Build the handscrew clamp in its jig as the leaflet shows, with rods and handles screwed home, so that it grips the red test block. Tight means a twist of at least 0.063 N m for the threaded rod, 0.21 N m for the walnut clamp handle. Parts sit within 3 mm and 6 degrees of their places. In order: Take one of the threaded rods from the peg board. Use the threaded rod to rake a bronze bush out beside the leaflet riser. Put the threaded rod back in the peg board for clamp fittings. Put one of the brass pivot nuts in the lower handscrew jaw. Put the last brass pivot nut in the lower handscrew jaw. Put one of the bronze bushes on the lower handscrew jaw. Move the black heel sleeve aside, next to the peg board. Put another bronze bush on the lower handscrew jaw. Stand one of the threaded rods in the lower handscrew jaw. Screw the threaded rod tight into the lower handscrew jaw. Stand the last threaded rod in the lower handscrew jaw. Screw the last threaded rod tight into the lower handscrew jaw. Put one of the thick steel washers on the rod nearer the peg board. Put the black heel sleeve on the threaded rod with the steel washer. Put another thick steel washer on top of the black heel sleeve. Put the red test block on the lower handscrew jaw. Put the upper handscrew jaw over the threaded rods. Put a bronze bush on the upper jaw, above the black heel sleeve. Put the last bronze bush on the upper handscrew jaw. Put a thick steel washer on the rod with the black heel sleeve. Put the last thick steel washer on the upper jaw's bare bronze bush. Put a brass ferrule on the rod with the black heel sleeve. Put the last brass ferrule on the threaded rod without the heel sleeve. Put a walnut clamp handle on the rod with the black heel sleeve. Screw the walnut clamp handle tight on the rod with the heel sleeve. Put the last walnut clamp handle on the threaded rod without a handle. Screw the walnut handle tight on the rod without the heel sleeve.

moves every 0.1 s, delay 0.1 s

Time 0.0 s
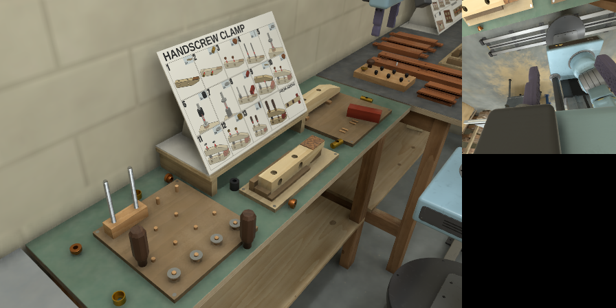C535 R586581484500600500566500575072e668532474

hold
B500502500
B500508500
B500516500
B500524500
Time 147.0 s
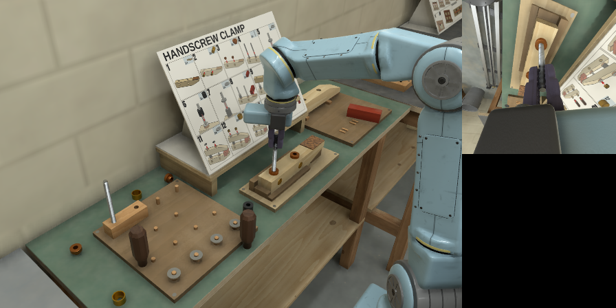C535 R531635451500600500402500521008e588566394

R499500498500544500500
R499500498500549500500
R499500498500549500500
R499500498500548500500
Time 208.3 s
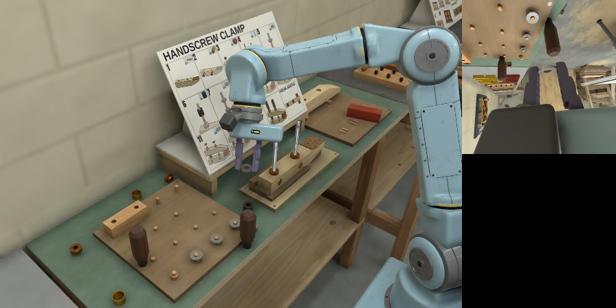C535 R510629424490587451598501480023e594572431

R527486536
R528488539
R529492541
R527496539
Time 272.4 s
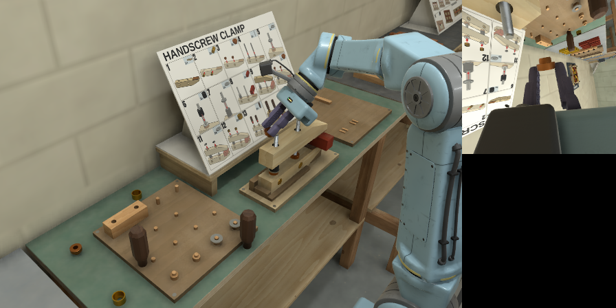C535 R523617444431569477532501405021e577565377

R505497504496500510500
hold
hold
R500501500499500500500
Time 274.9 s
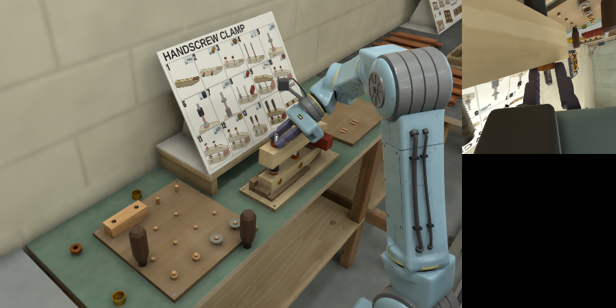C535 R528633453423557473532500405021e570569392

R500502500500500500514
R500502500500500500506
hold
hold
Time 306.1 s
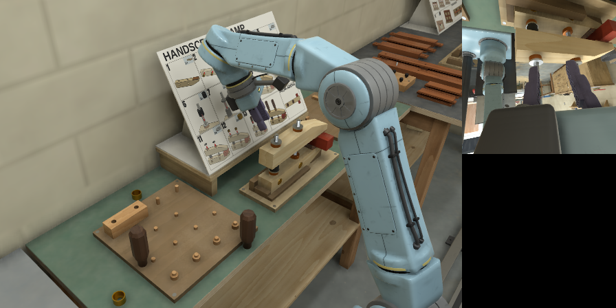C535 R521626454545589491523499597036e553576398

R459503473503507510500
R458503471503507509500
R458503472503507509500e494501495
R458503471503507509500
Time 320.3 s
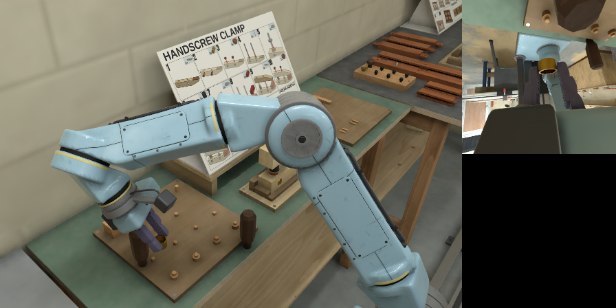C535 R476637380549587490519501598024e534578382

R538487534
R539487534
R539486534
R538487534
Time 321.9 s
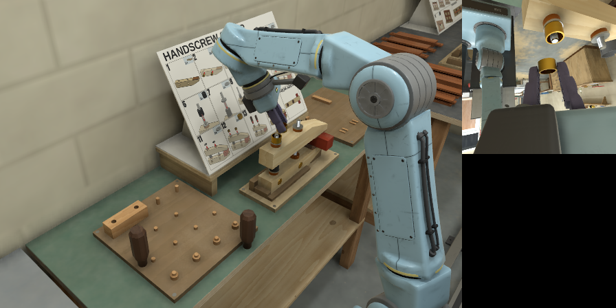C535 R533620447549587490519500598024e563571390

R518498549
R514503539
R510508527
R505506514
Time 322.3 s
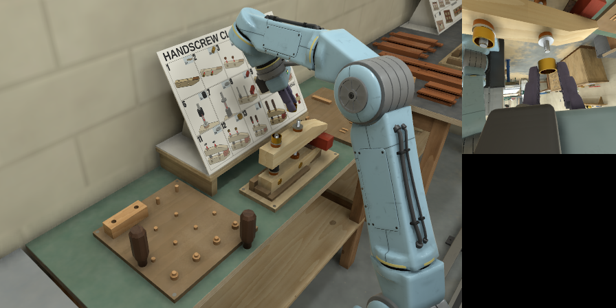C535 R542620468549586490519500598024e560577404

R501502504
R499500500500500500500
hold
hold
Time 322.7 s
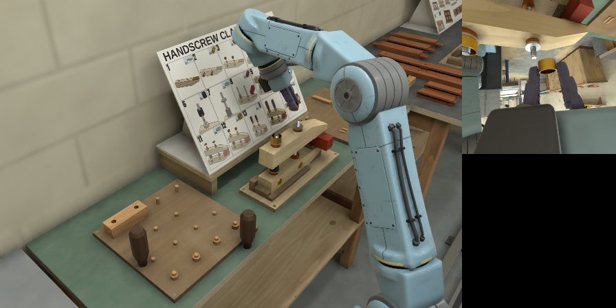C535 R543621470549586490519500598024e560578405

R505505488
R510509479
R508507484
R503507496
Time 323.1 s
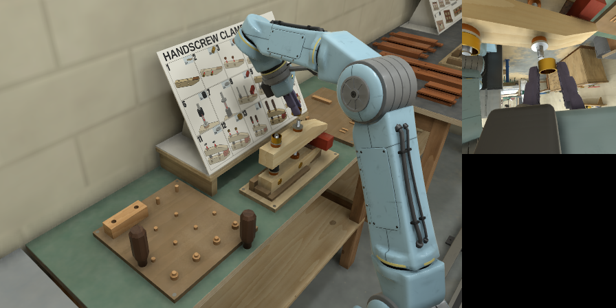C535 R545623465549586490519500598024e564575400

R500508501
R500508500
R500506500
R500502500
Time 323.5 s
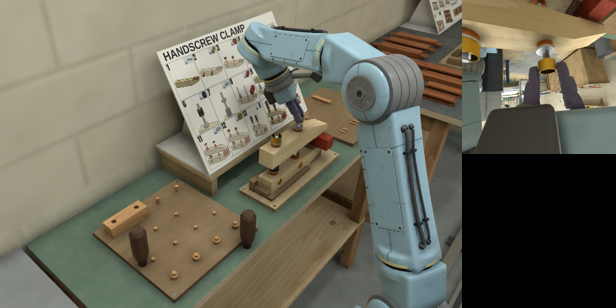C535 R545627465549586490519500598024e564575400

hold
hold
R500504500
R500508500
R500508500
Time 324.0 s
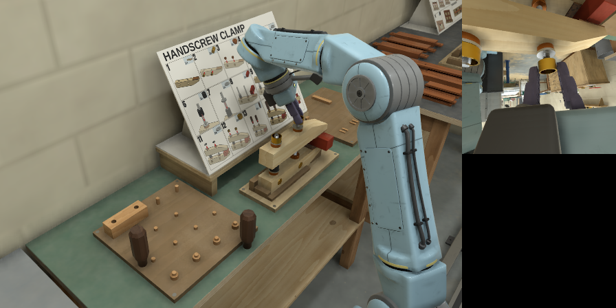C535 R545628465549586490519500598024e564575400

R500507500
hold
hold
R500503500500500500515
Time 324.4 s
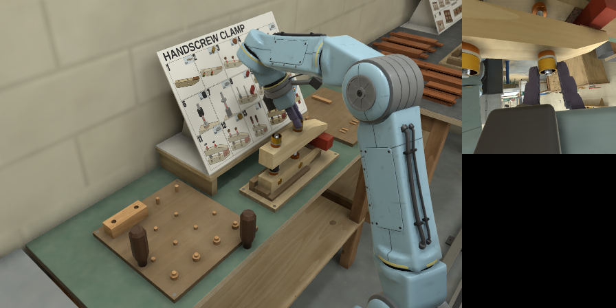C535 R545630465550586491519500598024e564575401

R500503500500500500506
hold
hold
R500500500500500500506
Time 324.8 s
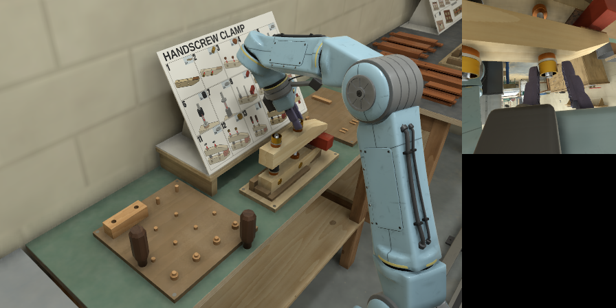C535 R545631465550586491519500598030e564575401

R500500499
R500496497
R500477498
R500461499
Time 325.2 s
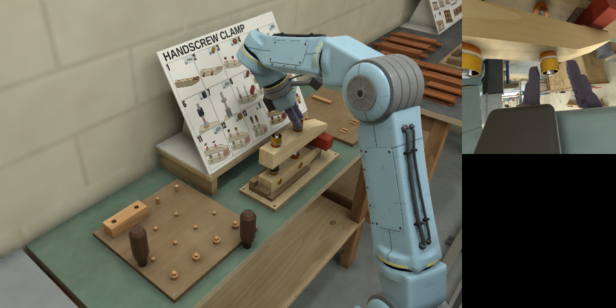C535 R545629464550586490519500598036e564575400

R499471500
hold
R500500500
hold
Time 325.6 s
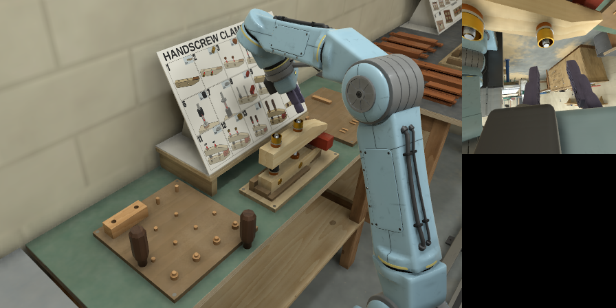C535 R545619464550586491519500598036e563574399

B500499500
B500492500
B500483500
B500478500
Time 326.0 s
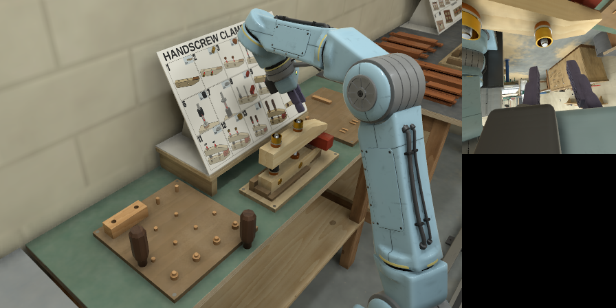C535 R546619465550586491519499598036e564574400

B500485500
hold
hold
hold
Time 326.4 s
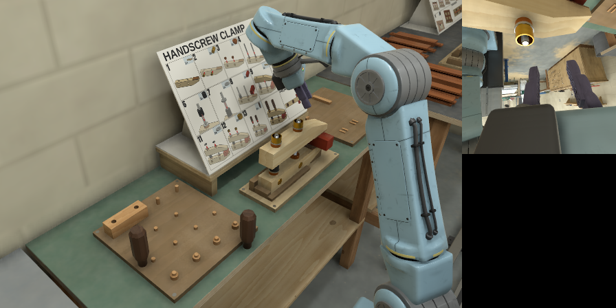C535 R550619469550586491519500598036e568574404

hold
hold
R492502479500496503508
R483504460501491507500
R482503457501490508500
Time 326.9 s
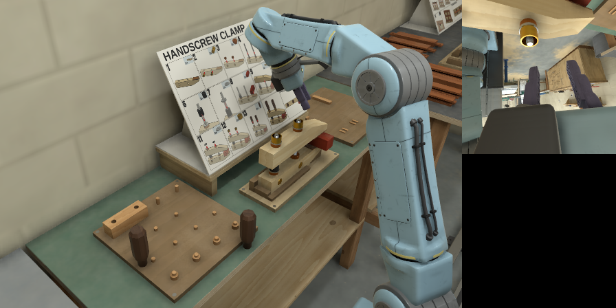C535 R548620466548587491517500599038e569573401

R484505465499490508500
R484505465499490509500
R483504462500490509500
R482505461499491508500
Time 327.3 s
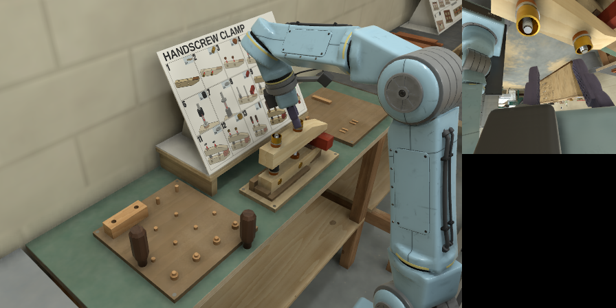C535 R541622449537593499501501600044e574567386

R481505460499490508500
R482506462499490509500
R482507462499490509500
R482509463499491508500
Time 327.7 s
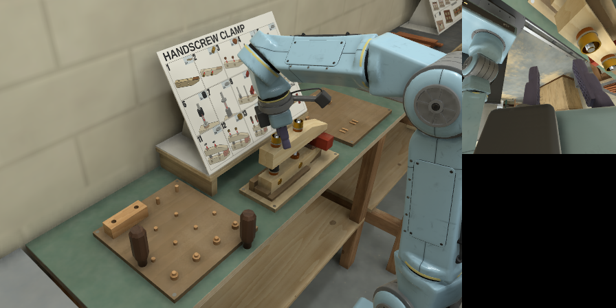C535 R532624432525597503485501599044e578564373

R481511463499490508500
R480515464498490508500
R479518464497490508500
R479519466496490508500
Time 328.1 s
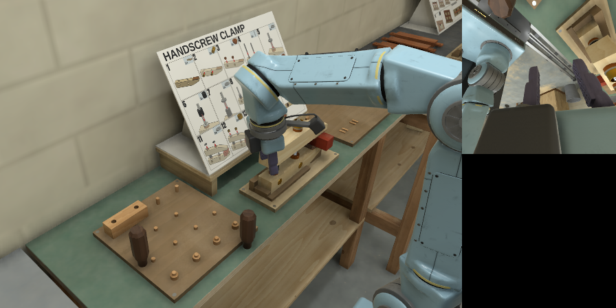C535 R522630413512599504468500595044e581563363

R480521468497491508500
R484523475498493506500
R491521484498495504500
R496513493
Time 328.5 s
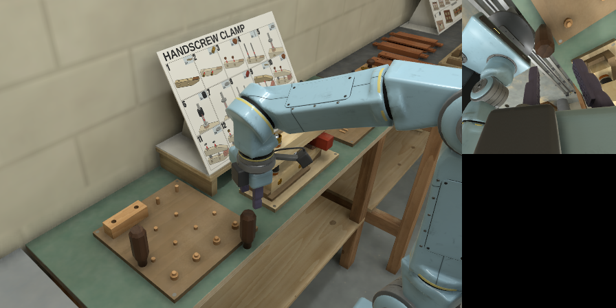C535 R515639402502600501458500591044e582563362

hold
hold
R500500500
R500503500
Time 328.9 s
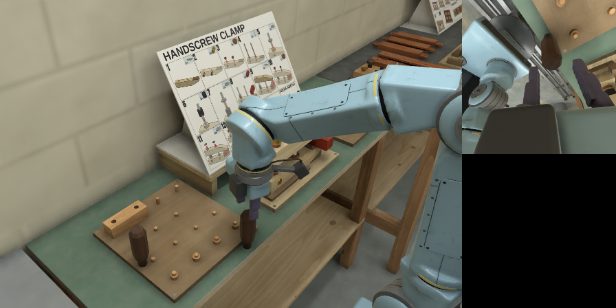C535 R514642400500600500456500590044e581563362

R500517501500503500500
R500529502500505501500
R500524502
R501512501
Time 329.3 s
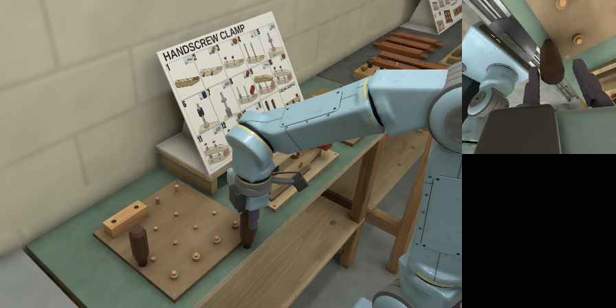C535 R514650400500600499460500592044e579564365

R500505501
R499502501
R499500501
hold
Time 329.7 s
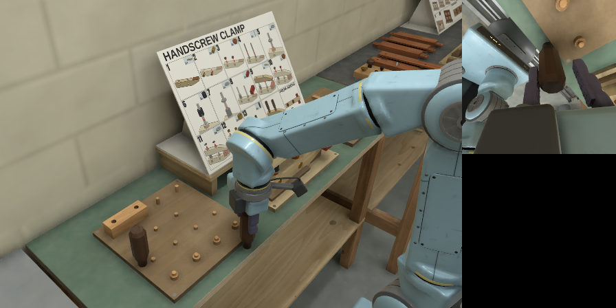C535 R513652401500600500460500592044e578564366

R500500500500500500460
R500500500500500500460
R500500500500500500460
R500500500500500500463
hold
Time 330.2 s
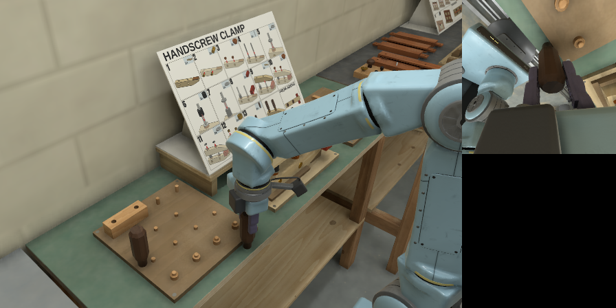C535 R513652401500600500460500592030e578564366

hold
hold
hold
R501488501
R503476504500498500500
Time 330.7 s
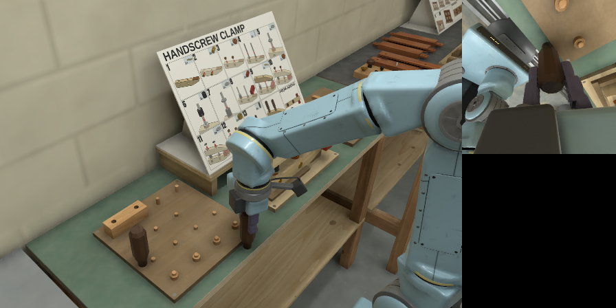C535 R513652401499600500460500592029e578564366

R507470514500493500500
R511470524500489500500
R514470529500487500500
R515470529500487500500
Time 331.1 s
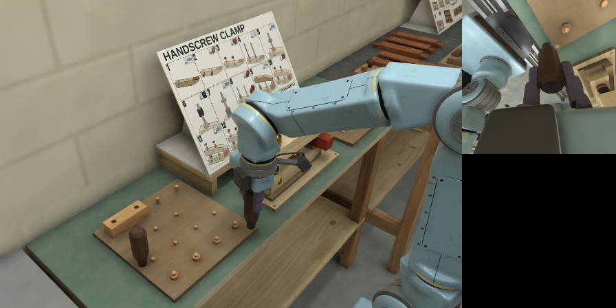C535 R517640407499600500451500587029e582563363

R515470529500487499500
R514469529500486500500
R513471528500487500500
R513473528500487500500
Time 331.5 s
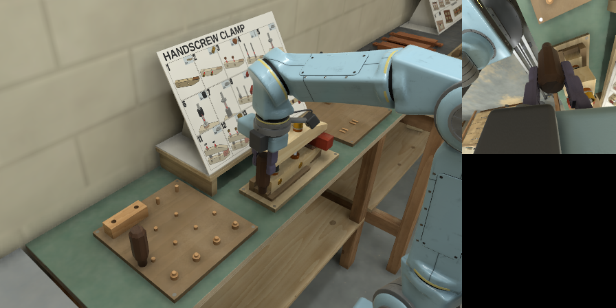C535 R524625421499600500433500574029e582563364

R512473530500486500500
R511474532500486500500
R509475537500487500500
R507479539500487500500
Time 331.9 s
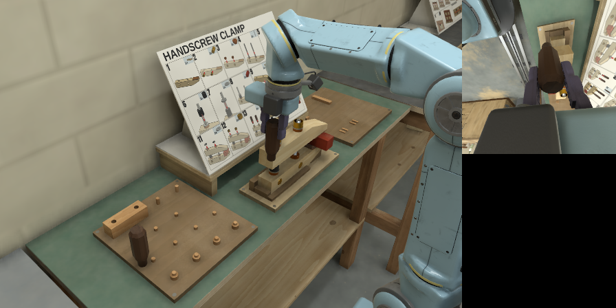C535 R529615433499600500420500560029e581564368

R504489532500489500500
R502498522500493500500
R501501511500497500500
R500500504500499500500
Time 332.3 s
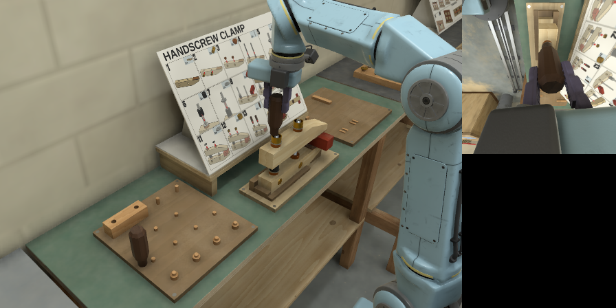C535 R531609446499600500412500547029e577565378

hold
hold
R504503503
R506505507
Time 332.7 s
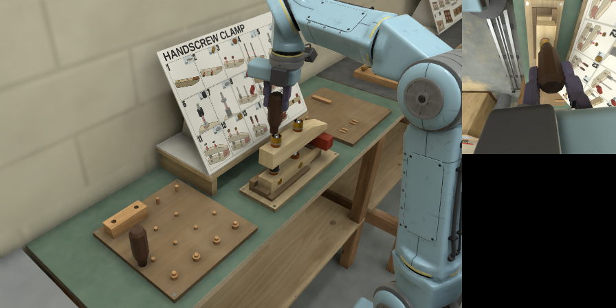C535 R532609448499600500411500546029e577565379

R505505506
R501505502
R500507500
R500508500
